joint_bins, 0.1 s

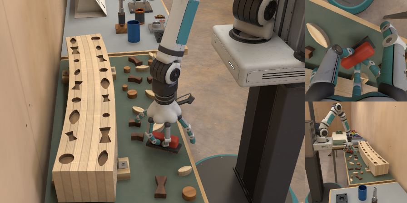R joints -34 34 125 -2 22 -21, 404 230 61, 0 -1 -100, 55 84 -1, 29, tips 0 -22 146, 89 -29 145, 12 20 145, -10 21 145, -110 -36 130. Torso joints 695. Base. Camera 580 1144 826, -13 -82 -56, -99 15 0

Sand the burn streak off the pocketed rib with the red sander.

127 134 125 128 125 130 22 128 128 128 128 128 128 128 128 128 128 128 128 128 128 128 128 128 128 128
